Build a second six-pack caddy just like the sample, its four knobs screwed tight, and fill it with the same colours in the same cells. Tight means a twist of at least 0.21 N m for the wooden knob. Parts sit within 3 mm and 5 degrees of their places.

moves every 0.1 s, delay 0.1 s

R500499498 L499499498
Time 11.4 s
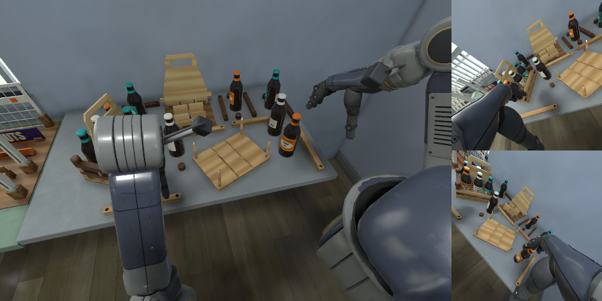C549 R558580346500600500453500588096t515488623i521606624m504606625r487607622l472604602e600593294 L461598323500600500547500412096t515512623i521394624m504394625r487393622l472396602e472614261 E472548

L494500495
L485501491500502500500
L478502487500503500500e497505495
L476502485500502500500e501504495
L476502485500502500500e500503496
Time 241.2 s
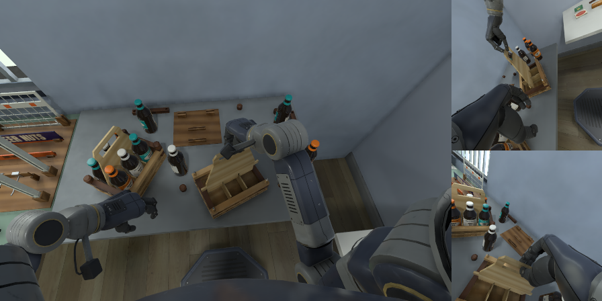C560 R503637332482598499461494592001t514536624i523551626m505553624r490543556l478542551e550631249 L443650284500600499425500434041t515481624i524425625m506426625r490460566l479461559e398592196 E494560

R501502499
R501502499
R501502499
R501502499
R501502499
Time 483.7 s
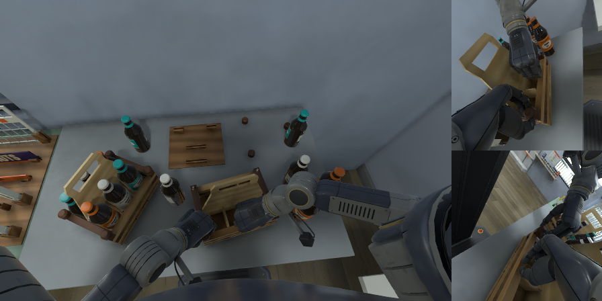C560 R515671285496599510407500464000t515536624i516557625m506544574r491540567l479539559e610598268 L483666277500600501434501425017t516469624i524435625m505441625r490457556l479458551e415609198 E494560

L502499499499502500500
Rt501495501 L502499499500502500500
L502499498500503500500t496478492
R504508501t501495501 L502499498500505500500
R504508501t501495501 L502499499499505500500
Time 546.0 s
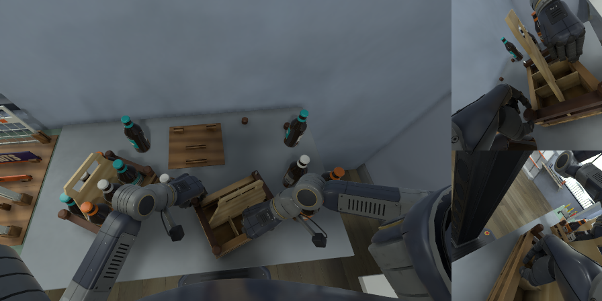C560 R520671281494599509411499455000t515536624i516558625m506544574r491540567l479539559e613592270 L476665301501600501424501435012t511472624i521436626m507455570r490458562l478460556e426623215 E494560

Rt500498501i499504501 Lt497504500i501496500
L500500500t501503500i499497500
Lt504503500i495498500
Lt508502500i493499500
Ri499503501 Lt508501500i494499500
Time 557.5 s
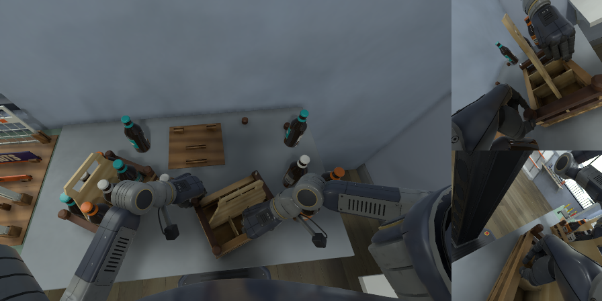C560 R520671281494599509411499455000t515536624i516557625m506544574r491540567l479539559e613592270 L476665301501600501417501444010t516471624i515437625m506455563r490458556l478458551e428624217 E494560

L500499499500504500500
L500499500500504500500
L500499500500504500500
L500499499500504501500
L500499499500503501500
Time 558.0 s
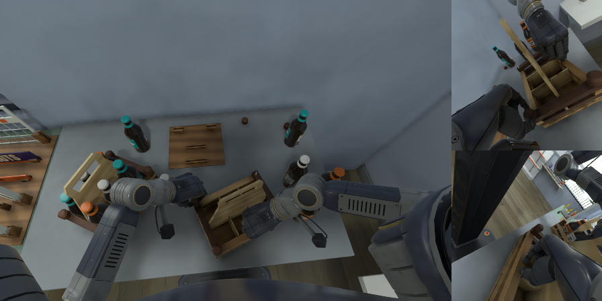C560 R520671281494599509411499455000t515536624i516557625m506544574r491540567l479539559e613592270 L476665301501600501414501449010t516471624i515437625m506455563r490458556l478458551e428625218 E494560

L500499500500503500500
Ri499502501 L500499499500504500500
L500499499500504500500
L500499500499504500500
L500499500499504500500
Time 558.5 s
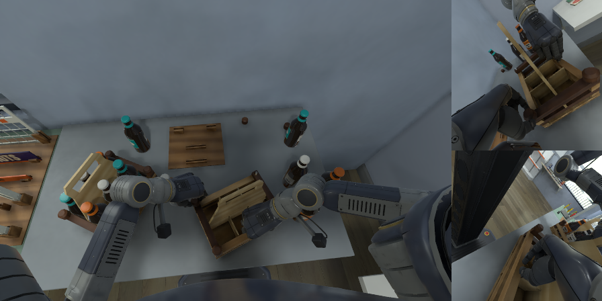C560 R520671281494599509411499455000t515536624i516556626m506544574r491540567l479539559e613592270 L476665301501600501410501456010t516471624i515437625m506455563r490458556l478458551e430626220 E494560

L500499499500504500500
Ri499503500 L500499499500504500500
Rt499500500 L500499499500504501500
Ri499504500 L500499499500504501500
L500499499500504500500
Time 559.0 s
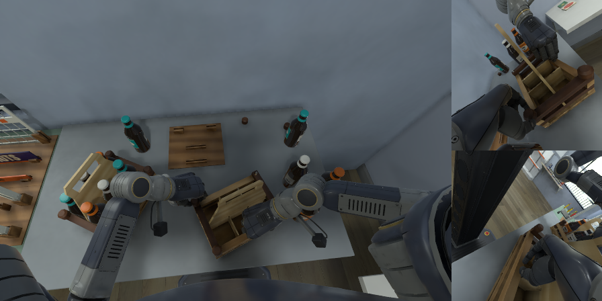C560 R521671281494599509411499455000t515537624i516558625m506544574r491540567l479539559e613592270 L476665301500600501407501463010t516471624i515437625m506455563r490458556l478458551e431627222 E494560

Rt500499501 L500499499500504500500
L500499499500504500500
Ri500501501 L500499499500503500500
L500499500500502500500
hold
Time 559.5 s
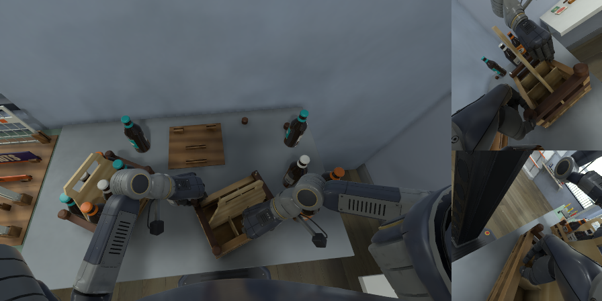C560 R521671281495599509411499455000t515537624i516558625m506544574r491540567l479539559e613591270 L476665301501600501405501469010t516471624i515437625m506455563r490458556l478458551e432627223 E494560

Rt500498501
hold
Rt500497501 Lt502470488i506530486r500499500
Rt500497500 Lt500488497i502512497
Ri500501500 Lt500501500i500499500r500501500
Lt500502500i500498500r500501500
Rt500497501i499501501 Lt500503500i500497500
Lt500503500i500497500
Lt500510500i500490500m500501505r500501502l500501501
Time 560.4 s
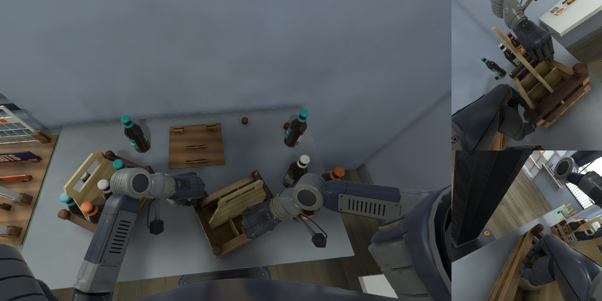C560 R521671281495599509411499455000t515536624i516557625m506544574r491540567l479539559e613592270 L476665301501600501405501469015t516474624i515434625m506455563r490458556l478458551e433627223 E494560

Lt499508500i500492500m500502507r500501506l501502505
Li500494500m500502508l501501504
Lm500500506l500500504
Lm500499504r500500502l500501504
Rt500498500 Lr500500502l500501504
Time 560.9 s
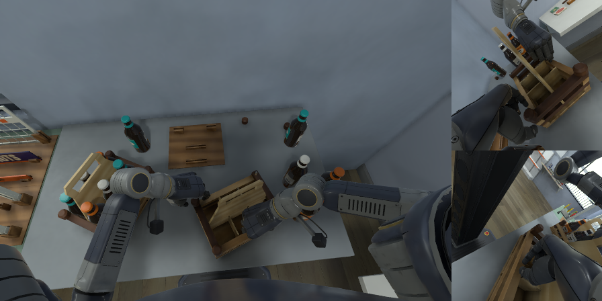C560 R520671281494599509411499455000t515536625i516556626m506544574r491540567l479539559e613592270 L476665302501600501405501469027t515483624i515424625m506457572r490459562l478460556e433627223 E494560

Ri499503500 Lr500500502l501501503
Lm500500501r500500502
L500500499r500500502
hold
Lt500499500
hold
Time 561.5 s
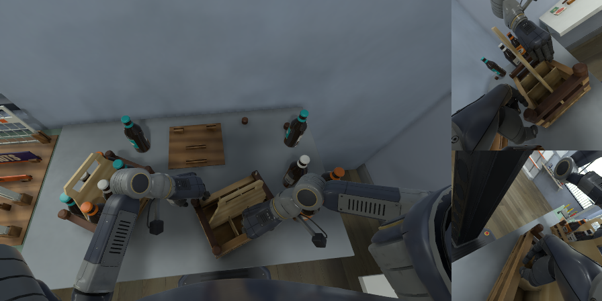C560 R520671281494599509411499455000t515536624i516557625m506544574r491540567l479539559e613592270 L476665301501600501405501469027t515482624i515424625m506456574r490460566l479461559e432627223 E494560

R503509501
Rt500499501
hold
Ri499503501
hold
Rt501498501
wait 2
L500500500500493500500
L500500500500486500500
L499500500500484500500
L499500500500484500500
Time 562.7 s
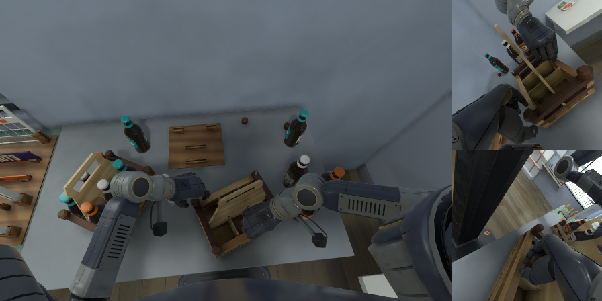C560 R520671281495599509411499455000t515537625i516558626m506544574r491540567l479539559e613592270 L476665301500600501410501456027t515482624i515424625m506456574r490460566l479461559e430626220 E494560

Rt501497500 L500500500500484500500
Ri500502500 L500500500500484500500
L500500500500484500500
L500500500500484500500
R503509500 L500500499500484500500
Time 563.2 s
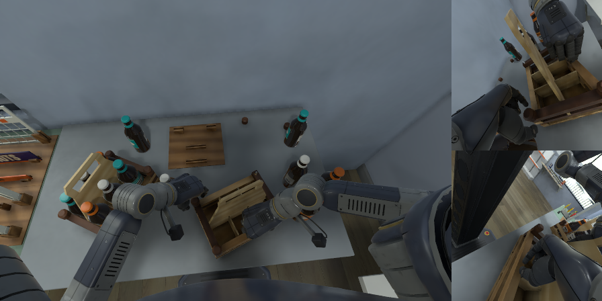C560 R520671281494599509411499455000t515536624i516558625m506544574r491540567l479539559e613592271 L476665302500600500425500434027t515482624i515424625m506456574r490460566l479461559e427623215 E494560

Rt501498501 L500500499500484500500
Ri499502501 L500500499500484500500
L500500500500485500500
L500500500500491500500
Ri499502501 L500500500501497500500
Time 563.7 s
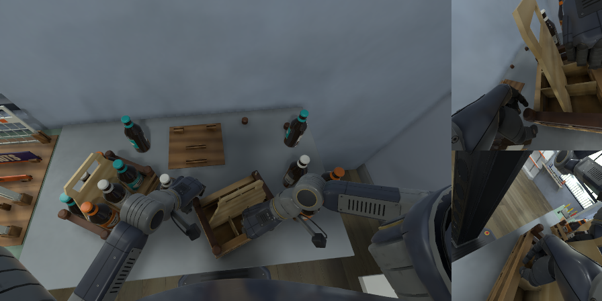C560 R520671281495599509411499455000t515536624i516557625m506544574r491540567l479539559e613592270 L476665301500600500450500413027t515482624i515424625m506456574r490460566l479461559e427621211 E494560

hold
L500500499500500500500
Rt501499501 Lt500496500i500504500
Ri499503501 L500500500t500495500i500505500
Li500505500
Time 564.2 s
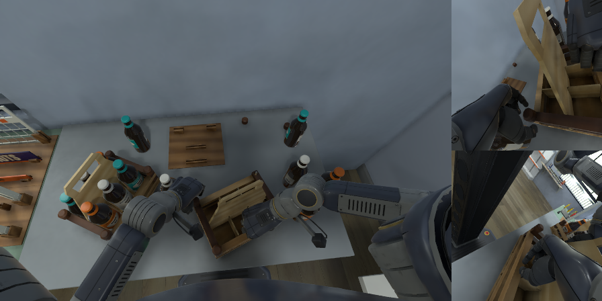C560 R520671281494599509411499455000t515536624i516557625m506544574r491540567l479539559e613592270 L476665301500600501451501413024t515481624i515426625m506456574r490460566l479461559e427621210 E494560

Lt500496500i500505500
Lt500496500i500505500
Lt500496500i500505500
Lt500496500i500505500
Lt500496500i500505500
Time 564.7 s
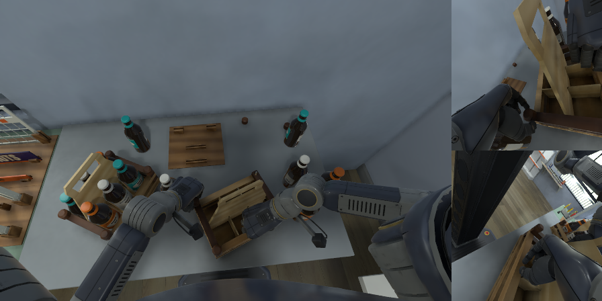C560 R520671281494599509411499455000t515537625i516557626m506544574r491540567l479539559e613592270 L476665301500600501451501413014t515474624i515434626m506456574r490460566l479461559e427621210 E494560

Lt500496500i500500499
Lt500493499i501508498
Lt502479493i504522492m500500497r500500498l500499498
Lt503466485i506534484r500500497l501500497
Lt504464483i507537482m500500497l501500497
Lt504464483i506537481m500500497r500500497l501500497
Lm500500497r500500497
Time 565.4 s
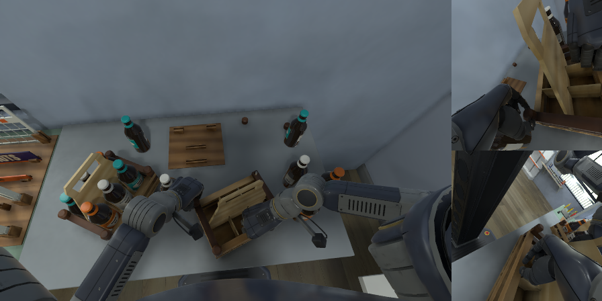C560 R520671281495599509411499455000t515537625i516557626m506544574r491540567l479539559e613592270 L476665301500600501451501413009t515470624i515436625m507456571r490460563l479461557e427621210 E494560

Li507536482m500500497l500500498
Lm500500497r500500497l500500498
Rt502498501
Lm500500497r500499497l500499498
hold
Rt502498500 Lm500500497
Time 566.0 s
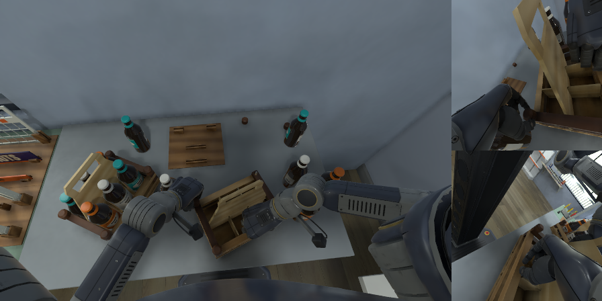C560 R521671281495599509411499455000t515537625i516557626m506544574r491540567l479539559e613592270 L476665301500600501451501413009t515470624i515436625m507456565r490459558l479460553e427621210 E494560

Lm500499498r500499499l500499499
R503509501t502497500i500503501
hold
Lr499499499l500499499
Ri499504501
Rt501499501
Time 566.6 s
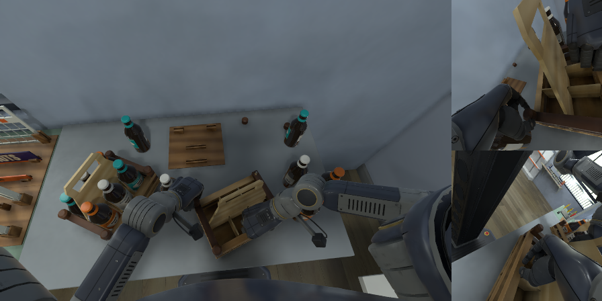C560 R520671281494599509411499455000t515536624i516557626m506544574r491540567l479539559e613592270 L476665301500600501451501413010t515470624i515436625m507455563r490458556l478458551e427621210 E494560

Ri499505501
hold
R503510500
hold
R503509500
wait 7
L500499500500502500500
Rt502498501 L500499500500504500500
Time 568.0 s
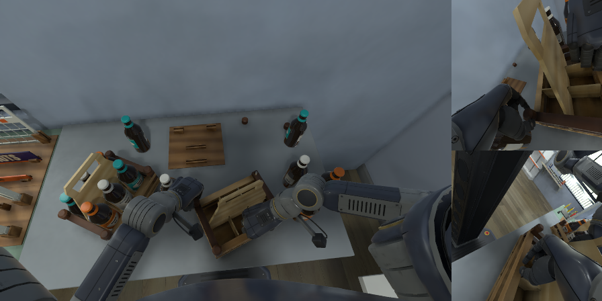C560 R521671281494599509411499455000t515537624i516557626m506544574r491540567l479539559e613592270 L476665301501600501450501414010t515470624i515436625m507455563r490458556l478458551e426621210 E494560

L500499500500504500500
L500499500499504500500
L500499500499504500500
L500499500500504501500
L500499500500504501500
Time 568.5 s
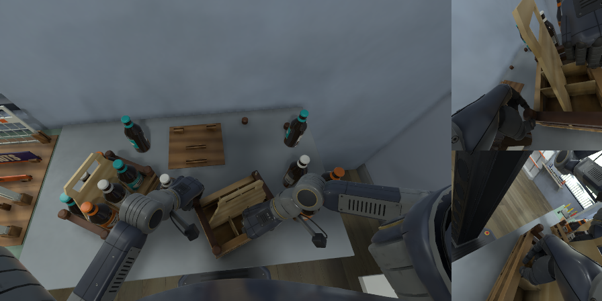C560 R521671281495599509411499455000t515537625i516558626m506544574r491540567l479539559e613591270 L476665301501600501444501417010t516470624i515436625m507455563r490458556l478458551e426621211 E494560

L500499500500504500500
Rt502497501 L500499500500504500500
L500499500500504500500
L500499500500504500500
Rt502496500 L500499500500504500500
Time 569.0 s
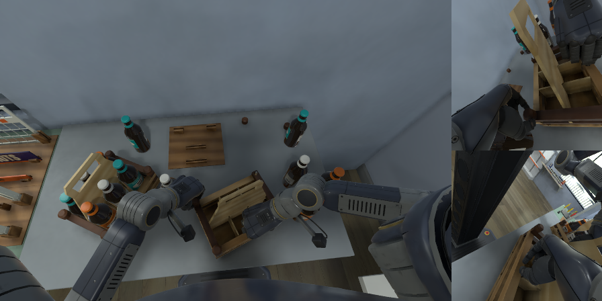C560 R521671281495599509411499455000t515537625i516558626m506544574r491540567l479539559e613591270 L476665301500600501438501422010t516470624i515436625m507455563r490458556l478458551e426622212 E494560

L500499500500503500500
L500499500500503500500
L500499500499504500500
L501499500499504500500
Rt502498501 L501499499500504500500
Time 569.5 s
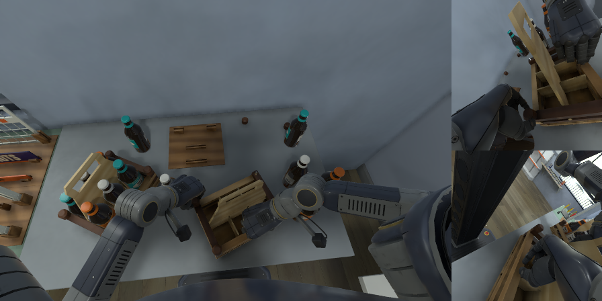C560 R520671281494599509411499455000t515535624i516557625m506544574r491540567l479539559e613592270 L476665301501600500432501427010t516471624i515436625m507455563r490458556l478458551e426622213 E494560

L500499499500504501500
Rt502499501 L500499499500504501500
Ri499505501 L500499499500504500500
L500499499500504500500
Rt502499501 L500499500500504500500t502464483r500499500
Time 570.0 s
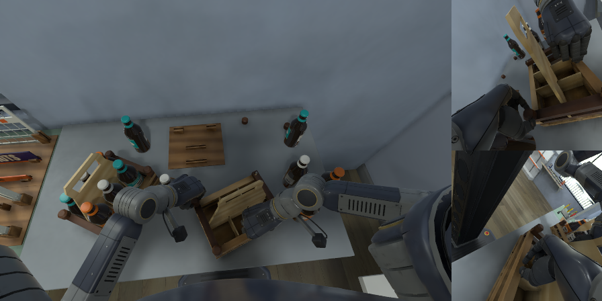C560 R520671281494599509411499455000t515536624i516558625m506544574r491540567l479539559e613592270 L476665301500600501427501432010t516470624i515436625m507455563r490458556l478458551e426623214 E494560

L500499500500504500500
L500499499499504500500
L500499500499504500500
L500499500500504500500
hold
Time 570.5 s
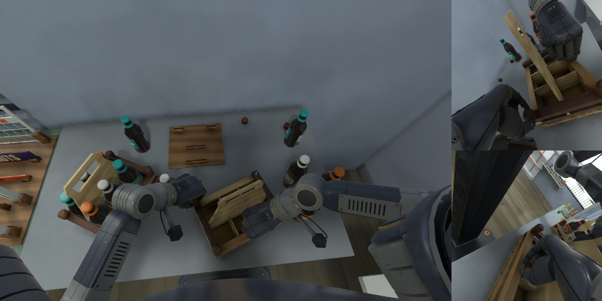C560 R521671281495599509411499455000t515537624i516558625m506544574r491540567l479539559e613591270 L476665301501600501422501438010t515470624i515436625m507455563r490457556l478458551e427624215 E494560

L500499500500501501500
Rt502497501
Ri499503502
hold
Lt501481494i503520493
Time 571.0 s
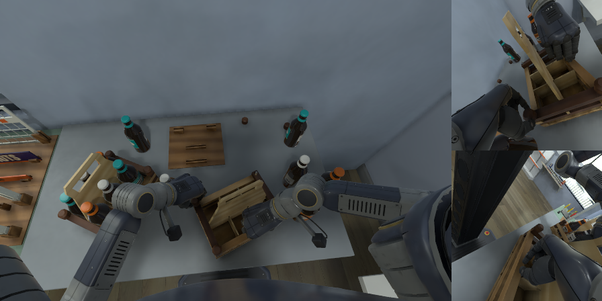C560 R520671281494599509411499455000t515536625i516556626m506544574r491540567l479539559e613592270 L476665301500600501421501438010t515470624i515436625m507455563r490457556l478458551e427624216 E494560

R503510501i499505501 Lt500501500i500501500
Lt500501500i500499500
Lt500502500i500497500
R503509501 Lt500502500i500497500
Ri499506500 Lt500508500i500492500m500501503r500501502l500501501
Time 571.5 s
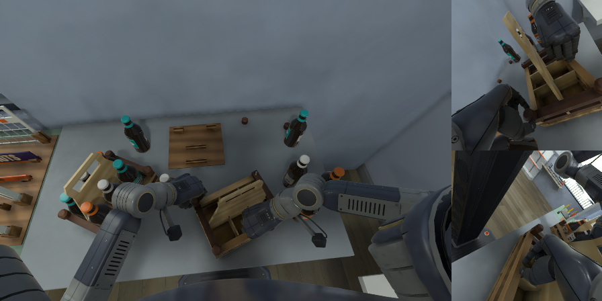C560 R520671281494599509411499455000t515536625i516556626m506544574r491540567l479539559e613592271 L476665301500600501421501438015t515474624i515433625m507455563r490457556l478458551e427624216 E494560

Lt500511500i500491500m500501506r500500504l501503503
Lt500508500i500494500m500500506r500501504l500501504
Lt500503500m500500506r500503504l500501503
Li500499500m499500505r500503504l500501506
Rt502496501 Lm499501504r500501505
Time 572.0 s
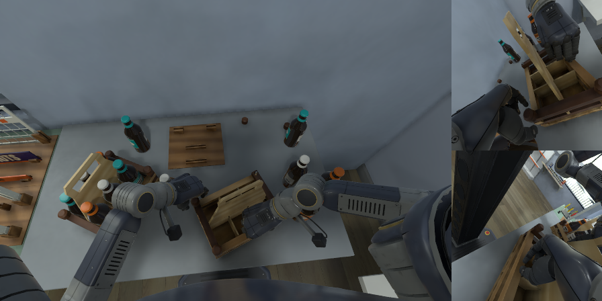C560 R521671282495599509411500455000t515538624i516559625m506544574r491540567l479539559e613592271 L476665301500600501421500438028t515483624i515425625m506456572r490460562l478461556e427624216 E494560

Ri500503501
Lm500500501r500500502
Rt502496501i500502502 Lr500500501
hold
hold
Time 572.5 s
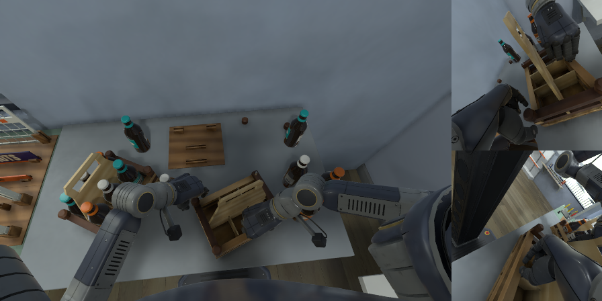C560 R520671281494599509411499455000t515536624i516557626m506544574r491540567l479539559e613592271 L476665301500600501421500438028t515483624i515424625m506457574r490460566l478461559e427624216 E494560

Rt501497501i499504501
hold
hold
Ri499505501
hold
hold
Rt501497501
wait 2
Ri499505501
Rt501497501
hold
Rt501497501
L500500500500496500500
L500500500500490499500
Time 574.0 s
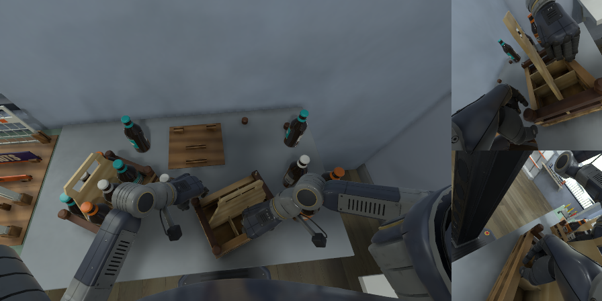C560 R520671281495599509411499455000t515537624i516557626m506544574r491540567l479539559e613592271 L476665301500600501421500438028t515483624i515424625m506457574r490460566l478461559e427624216 E494560

L500500499500485499500
L499500499500484500500
L500500500500484501500
L500500500500484500500
L500500500500484500500
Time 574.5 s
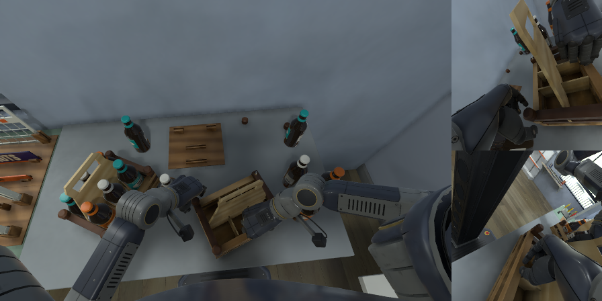C560 R520671282495599509411499455000t515537624i516557626m506544574r491540567l479539559e613592271 L476665301500600500442500419028t515483624i515424625m506457574r490460566l478461559e427622211 E494560

L500500500500484500500
L500500500500484500500
L499500499500484500500
L499500499500484500500
L500500500500484500500
